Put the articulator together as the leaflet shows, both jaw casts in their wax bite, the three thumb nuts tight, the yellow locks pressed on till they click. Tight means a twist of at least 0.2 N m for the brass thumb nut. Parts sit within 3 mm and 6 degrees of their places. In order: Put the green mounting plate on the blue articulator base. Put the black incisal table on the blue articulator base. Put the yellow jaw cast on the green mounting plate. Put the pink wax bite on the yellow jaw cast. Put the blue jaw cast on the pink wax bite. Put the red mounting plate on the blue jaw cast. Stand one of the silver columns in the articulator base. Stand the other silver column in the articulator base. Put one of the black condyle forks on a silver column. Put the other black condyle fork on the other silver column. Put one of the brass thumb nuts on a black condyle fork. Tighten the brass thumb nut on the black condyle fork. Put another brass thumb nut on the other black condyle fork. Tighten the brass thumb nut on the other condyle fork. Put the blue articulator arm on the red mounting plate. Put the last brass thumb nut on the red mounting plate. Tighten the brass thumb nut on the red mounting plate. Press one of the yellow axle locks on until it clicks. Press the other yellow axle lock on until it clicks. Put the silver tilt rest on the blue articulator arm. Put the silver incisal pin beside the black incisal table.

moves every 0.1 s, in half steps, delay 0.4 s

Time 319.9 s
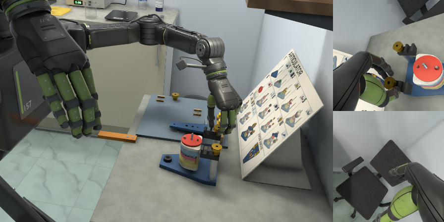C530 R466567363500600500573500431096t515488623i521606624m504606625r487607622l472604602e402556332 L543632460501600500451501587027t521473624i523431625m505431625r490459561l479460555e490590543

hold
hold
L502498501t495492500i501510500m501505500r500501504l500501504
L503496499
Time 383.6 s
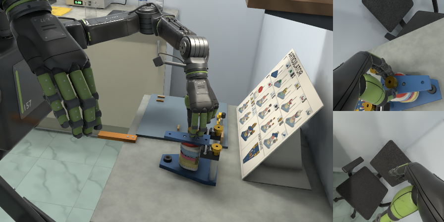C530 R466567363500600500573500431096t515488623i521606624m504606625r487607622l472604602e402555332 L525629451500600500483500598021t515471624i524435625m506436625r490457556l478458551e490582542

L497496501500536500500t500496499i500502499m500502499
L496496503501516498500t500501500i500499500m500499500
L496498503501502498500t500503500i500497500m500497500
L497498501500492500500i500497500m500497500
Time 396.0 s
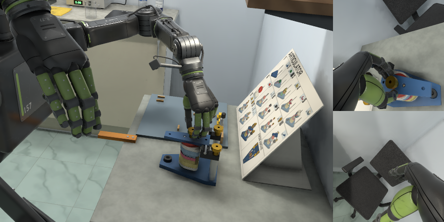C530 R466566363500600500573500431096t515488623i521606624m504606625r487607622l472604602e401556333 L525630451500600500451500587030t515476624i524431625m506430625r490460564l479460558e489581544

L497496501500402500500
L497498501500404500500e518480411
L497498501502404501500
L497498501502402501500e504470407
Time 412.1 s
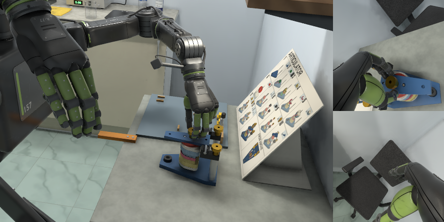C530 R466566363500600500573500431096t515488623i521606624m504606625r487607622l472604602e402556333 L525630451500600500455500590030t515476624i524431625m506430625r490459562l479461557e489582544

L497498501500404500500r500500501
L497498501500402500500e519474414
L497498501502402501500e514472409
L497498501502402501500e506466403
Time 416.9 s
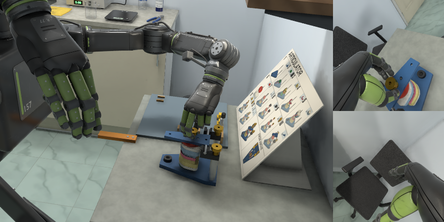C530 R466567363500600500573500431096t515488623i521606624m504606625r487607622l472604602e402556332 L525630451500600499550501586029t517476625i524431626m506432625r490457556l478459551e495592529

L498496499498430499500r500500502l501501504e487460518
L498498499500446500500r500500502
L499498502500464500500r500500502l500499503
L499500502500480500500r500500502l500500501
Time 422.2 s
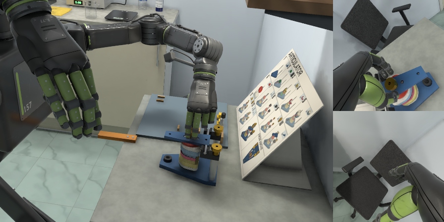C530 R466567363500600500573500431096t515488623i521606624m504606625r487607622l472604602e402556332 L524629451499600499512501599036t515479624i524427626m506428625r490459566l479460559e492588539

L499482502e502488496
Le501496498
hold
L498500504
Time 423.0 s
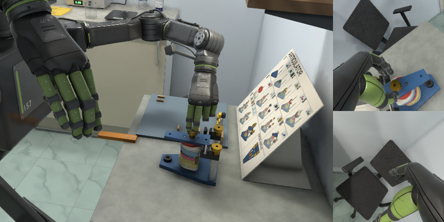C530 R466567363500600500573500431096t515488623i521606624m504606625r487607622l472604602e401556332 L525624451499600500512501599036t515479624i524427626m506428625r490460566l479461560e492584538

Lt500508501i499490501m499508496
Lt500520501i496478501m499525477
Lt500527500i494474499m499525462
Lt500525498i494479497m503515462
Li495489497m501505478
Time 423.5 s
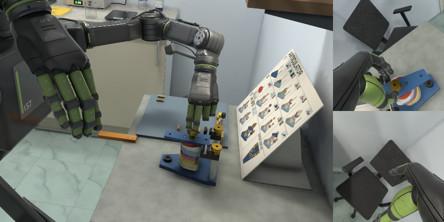C530 R466567363500600500573500431096t515488623i521606624m504606625r487607622l472604602e401555332 L525624451499600499512501599037t515479624i524427626m506429625r490460566l479461560e492584538

hold
Lm500501494
Lm500500495
L501490507t500484501i500511501
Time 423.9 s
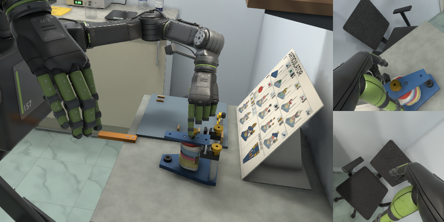C530 R466567363500600500573500431096t515488623i521606624m504606625r487607622l472604602e402555332 L525624451499600500512501599068t515509624i517397625m506456583r490460566l479461560e492584538

L505478518i500511502
L514480540t500487500i500514500
L528496566t500488500i500512500
L539512582t500485500i500512500
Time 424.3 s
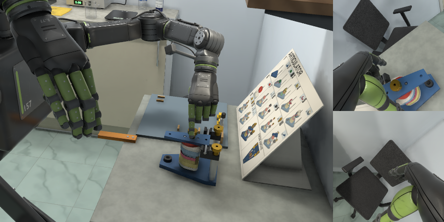C530 R466567363500600500573500431096t515488623i521606624m504606625r487607622l472604602e402555332 L525624451499600500512501599071t515511623i515395624m506457575r490460566l479461560e492584538

L539522587t500486500i500513500e488512530
L537526586t500489500i500512500e486512529
L537528586t500491500i500512500e489512524
L537528586502502501500t500501500i500503500
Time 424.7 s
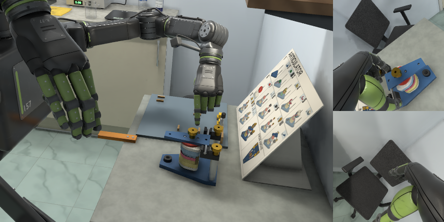C530 R466567363500600500573500431096t515488623i521606624m504606625r487607622l472604602e401555332 L530622462499600500512501599041t515491624i515414625m506457574r490460566l479461560e490585542

L540526585t501488497i501514497m500500498r500500498l500499498
L539526582t500497500i500504500m500499500r499500500l501500500
L538528584l500500501
L538528584t501493499i501507499m500499500r500500499l501500500
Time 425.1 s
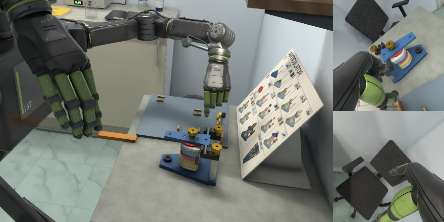C530 R466567363500600500573500431096t515488623i521606624m504606625r487607622l472604602e402556332 L538628481499600500512500599019t515477624i515429625m506457574r490460566l479461560e487588549

L538530584t500501500i499500500m500500501r501500500l500500501e509506486
L536536579i499497500e514506476
L532544573r500500501
L525548556
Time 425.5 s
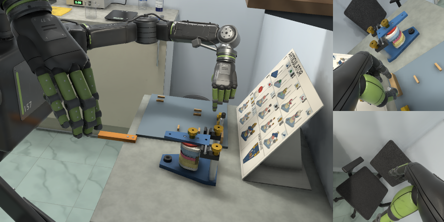C530 R466567363500600500573500431096t515488623i521606624m504606625r487607622l472604602e402556332 L547635500499600500512500599013t515473624i516434625m506456574r490460566l479461560e486591551

L514542531
L505530513l500500499
L500512504
hold
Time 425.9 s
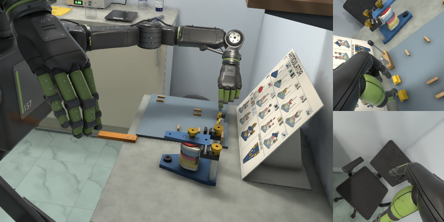C530 R466567363500600500573500431096t515488623i521606624m504606625r487607622l472604602e401556332 L555644517498600500512500599014t515474624i515433625m506456575r490460566l479461560e489594546

hold
hold
hold
hold
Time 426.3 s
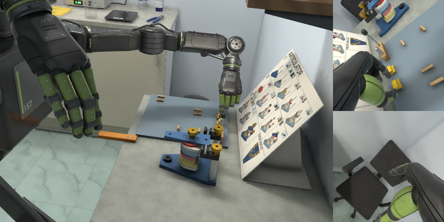C530 R466567363500600500573500431096t515488623i521606624m504606625r487607622l472604602e401556332 L557650520499600500512500599015t515474624i515433625m506456575r490460566l478461559e491597541

hold
hold
hold
L496496498
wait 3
L497510501
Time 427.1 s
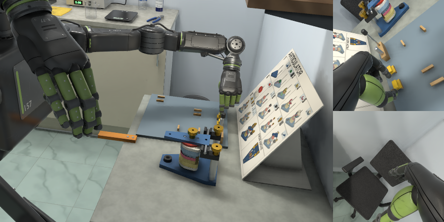C530 R466567363500600500573500431096t515488623i521606624m504606625r487607622l472604602e402556332 L557650520499600501513499599015t515474624i515433625m506456575r490460566l478461559e491597541

L496522500
L496522498
L497514501
L497506501
hold
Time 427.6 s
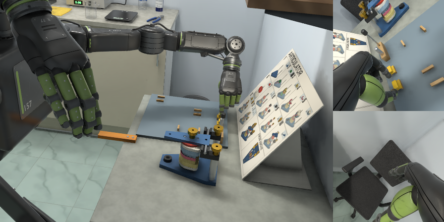C530 R466567363500600500573500431096t515488623i521606624m504606625r487607622l472604602e402556332 L557650520499600501512499599015t515474624i515433625m506456575r490460566l478461559e491597541

L498498499
Lt500495500i500505500
Lt500499500i500501500
Lt500493499i501506499m500500498r500500498l501500499
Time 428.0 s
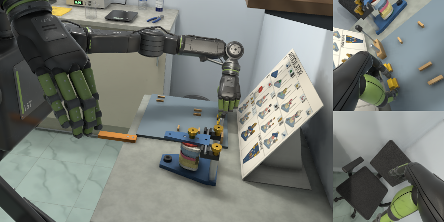C530 R466567363500600500573500431096t515488623i521606624m504606625r487607622l472604602e402556332 L557654520499600501512499599015t515474624i515433625m506456575r490460566l478461559e491599541

Lt500497500i500504500m500500499r500499500l501500500
Li500503501m500500501r500500501
Lt500498499i500502499m500500501r500500501
Lt501491498i502508497m500500497r500500497l500500498
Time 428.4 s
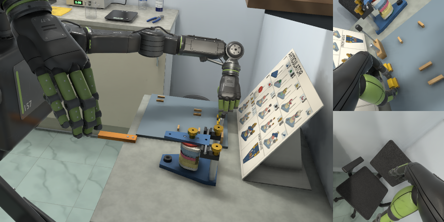C530 R466567363500600500573500431096t515488623i521606624m504606625r487607622l472604602e402556332 L557654520499600501512499599011t515471624i515435625m506456575r490460566l478461559e491599541

Lt501485495i502514494
Lm500500497r500500497l501500497
Lt501484495i502514495m500500497r500500497l501500497
Li502514496m500500497r500500497
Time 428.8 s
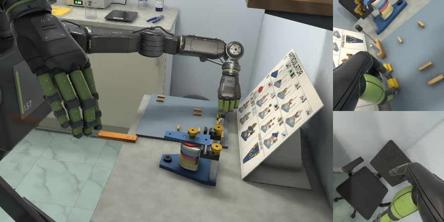C530 R466567363500600500573500431096t515488623i521606624m504606625r487607622l472604602e402556332 L557654520499600501513499599008t515470624i515437626m506456574r490460566l479461559e491599541

Lm500500497r500500497l500500498
Lm500500497r500500497l500500498
L497492501
L497488501t502486496m500500497r500499498l500499498
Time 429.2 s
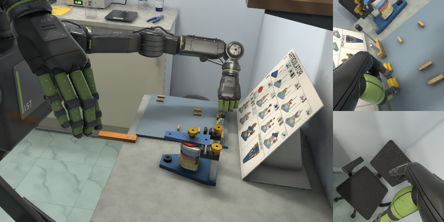C530 R466567363500600500573500431096t515488623i521606624m504606625r487607622l472604602e402556332 L557654520499600501512499599006t515468623i516439624m506456570r490460562l479461556e491599541

L498482499
L496478498m500500497r499499498
L496478498
L497484501m500499499r499499499l500499499
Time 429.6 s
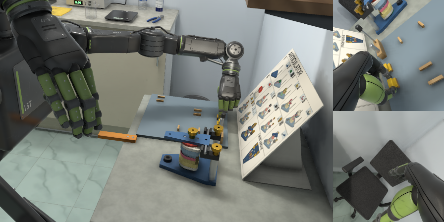C530 R466567363500600500573500431096t515488623i521606624m504606625r487607622l472604602e402556332 L557654520499600501512499599006t515468624i515438625m507456566r491460559l479461553e491599541

L497490501
hold
Lr500498499l500499500
hold
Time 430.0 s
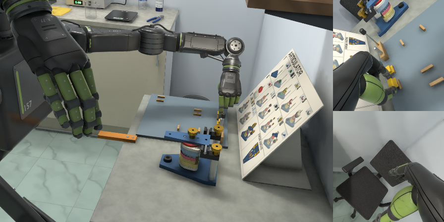C530 R466567363500600500573500431096t515488623i521606624m504606625r487607622l472604602e402556332 L557650520499600501512499599006t515468624i515438625m507456563r490459557l479460552e491597542

L498494499
L497478496
L494458490
L488440470500502500500e492472516
L483430448e493468514
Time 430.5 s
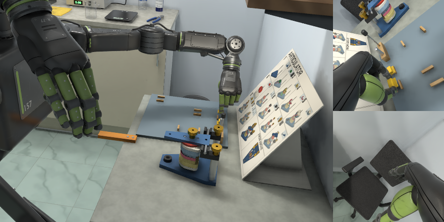C530 R466567363500600500573500431096t515488623i521606624m504606625r487607622l472604602e402556332 L557649520499600501512499599007t515468624i515438625m507455563r490457556l478458551e491597542

L476440429500502500500e494478513
L473454417500502500500e497484505
L472468409499502502500e503490495
L471474407499502502500e506490487
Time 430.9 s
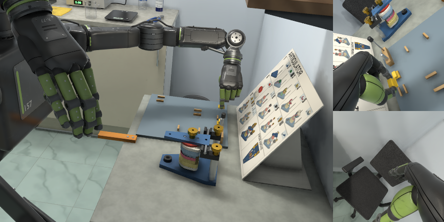C530 R466567363500600500573500431096t515488623i521606624m504606625r487607622l472604602e402556332 L556641517499600501513500599007t515468624i515438625m507455563r490457556l478458551e490593544

L472478405497504501500e509490480
L471478407
L471478407499502502500
L471478407
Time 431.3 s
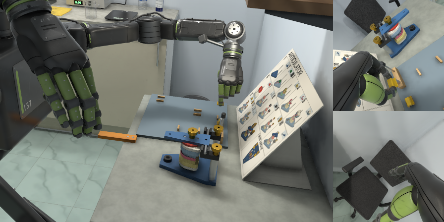C530 R466567363500600500573500431096t515488623i521606624m504606625r487607622l472604602e401555332 L551631499498600501514499599007t515468624i515438625m507455563r490457556l478458551e489589546

L471476407500502500500
L471478407498504499500e515486454
L471480407e515482450
L470486409499502502500
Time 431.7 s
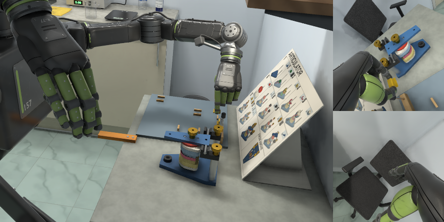C530 R466567363500600500573500431096t515488623i521606624m504606625r487607622l472604602e401555332 L545627478497600500517500599007t515468624i515438625m507455563r490457556l478458551e491587540

L470498409499502502500
L475514417
L484528446498502499500
L490534473
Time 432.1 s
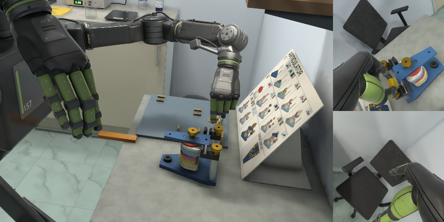C530 R466567363500600500573500431096t515488623i521606624m504606625r487607622l472604602e401556332 L539622456497600500519501598006t515468624i515438625m507455563r490457556l478458551e495584530

L496522494
hold
hold
hold
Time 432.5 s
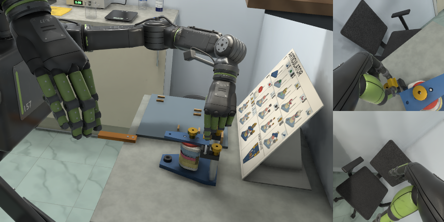C530 R466567362500600500573500431096t515488623i521606624m504606625r487607622l472604602e402556332 L533625439496600500520501598006t515468624i515438625m507455563r490457556l478458551e497586519

hold
hold
L498498504
hold
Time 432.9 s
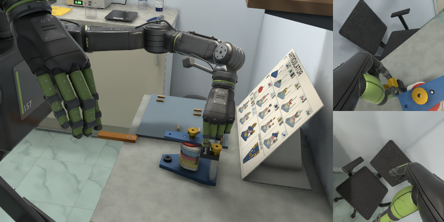C530 R466567363500600500573500431096t515488623i521606624m504606625r487607622l472604602e402556332 L533628438497600499520501598006t515468624i515438625m507455563r490457556l478458551e497587519

L498498504
L498498504
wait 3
L499500502
L499504502
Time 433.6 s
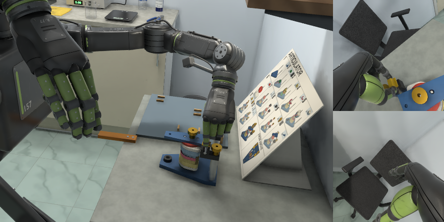C530 R466567363500600500573500431096t515488623i521606624m504606625r487607622l472604602e402556332 L533628438497600499520501598006t515468624i515438625m507455563r490457556l478458551e497588519

L498506504
L498504504e500496500
L499504502
L499504502500500500500
L496508503
L496508503
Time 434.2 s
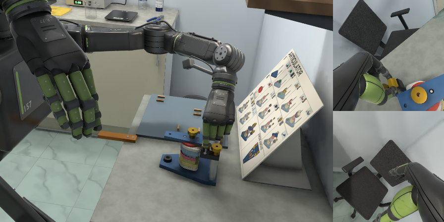C530 R466567363500600500573500431096t515488623i521606624m504606625r487607622l472604602e402556332 L533629438497600499520501598006t515468624i515438625m507455563r490457556l478458551e497588519

L499506502
L499504502
hold
hold
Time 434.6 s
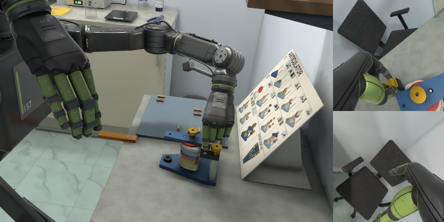C530 R466567363500600500573500431096t515488623i521606624m504606625r487607622l472604602e402556332 L533631438496600499521501598006t515468624i515438625m507455563r490457556l478458551e497588519

L499500502
L499498502
L499496502
hold
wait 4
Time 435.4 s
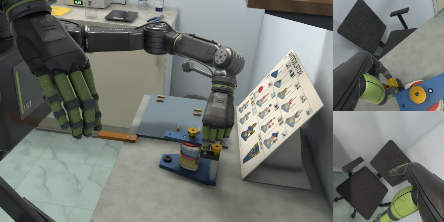C530 R466567363500600500573500431096t515488623i521606624m504606625r487607622l472604602e402556332 L533631438496600499521501598007t515468624i515439625m507455563r490457556l478458551e497588519

L498496504
hold
L499494502
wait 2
L499498502t500489497i502511496
L499500502t500496499i501504499
Lt500501500i500499500
Lt500503500i499497500
Lt500505500i500495500
Lt500507500i500493500m500502503r500502504l501502503
L496498503t500505500m500501504l500501503
L496496503m500500506r500502506l500502505
L498488504m500500506r500500504l500501503
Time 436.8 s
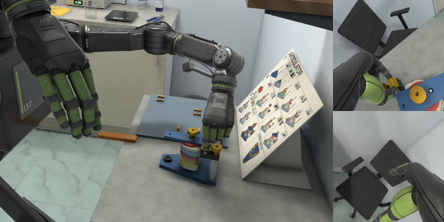C530 R466567363500600500573500431096t515488623i521606624m504606625r487607622l472604602e402556332 L533631438496600499520501598010t516470624i515437625m507455563r490457556l478458551e497588519

L497476505m499500506r500500504
L502460514m499500504l501500502
L507452532i500499500m500500503r500501503l501501503
L517468563500498500500t500495499i500504499m500500501l501500502
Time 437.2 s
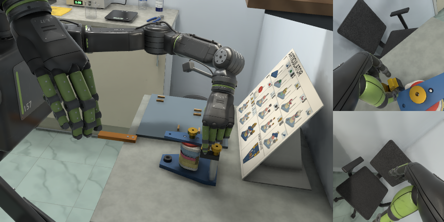C530 R466567363500600500573500431096t515488623i521606624m504606625r487607622l472604602e402556332 L533631438496600499521501598019t515476624i515430625m507456567r490459560l478460555e497588519

L524490589500496500500t500499500i500502500m500500501l500500502e492494549
L528502600t500495499i500505499m500500499l500499500e488500554
L529506602501498498500t501490498i501510498m500500497r500500497l500500498e488504549
L528510600501496498500t500499500i500501500m500500501r500499500l501500500e487508547
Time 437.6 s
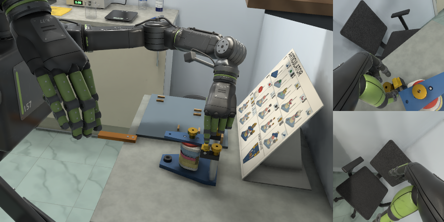C530 R466567363500600500573500431096t515488623i521606624m504606625r487607622l472604602e402556332 L534624441497600499521501598019t515477624i515429625m506457573r490459565l479461558e497585521

L527506597t500495499i500505499m500500499r500499499l501500499e485506542
L527506597501498498500t499507502i499494502m500500502r500500502l500500501
L529506598503496499500
L529510598
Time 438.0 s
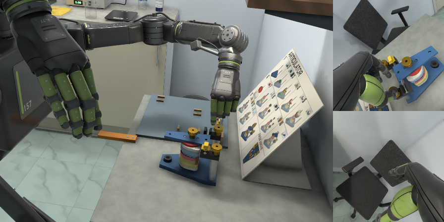C530 R466567363500600500573500431096t515488623i521606624m504606625r487607622l472604602e401556332 L541624462497600500518501598010t516470623i516435624m506457572r490460565l478460559e494585533

L527518597501498498500
L526534590501498498500
L522550579501498498500e497516505
L517570559501498498500e499524502
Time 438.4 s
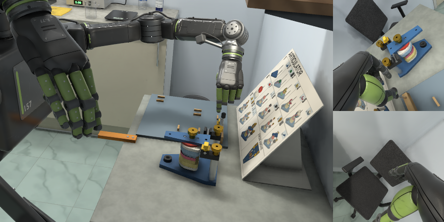C530 R466567363500600500573500431096t515488623i521606624m504606625r487607622l472604602e402556332 L547626483498600500515500599014t515473624i515432625m506457574r490460566l479461559e491587541

L511580538e501530498
L504572520
L500550509
L499524502
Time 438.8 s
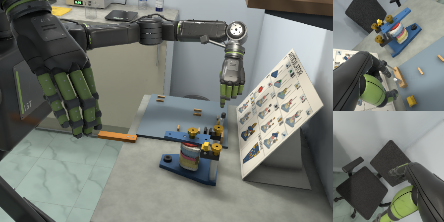C530 R466567363500600500573500431096t515488623i521606624m504606625r487607622l472604602e402556332 L553633503499600500514500599016t515475625i515431626m506457574r490460566l478461559e490590544

L498506499500498500500
hold
hold
hold
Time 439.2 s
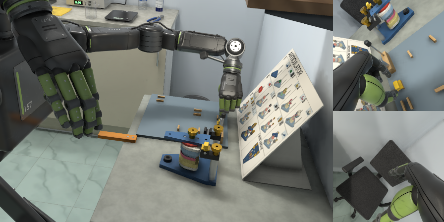C530 R466567363500600500573500431096t515488623i521606624m504606625r487607622l472604602e402556332 L555649509499600500514500599016t515475625i515431626m506457574r490460566l478461559e490597544

hold
hold
L498496499
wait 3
L498510499
L496520498
L496520500
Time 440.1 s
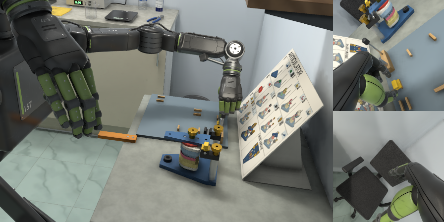C530 R466567363500600500573500431096t515488623i521606624m504606625r487607622l472604602e402556332 L555650509499600500513500599016t515475625i515431626m506457574r490460566l478461559e490597544

L497512501
hold
L498500499
Lt500494500i500506500
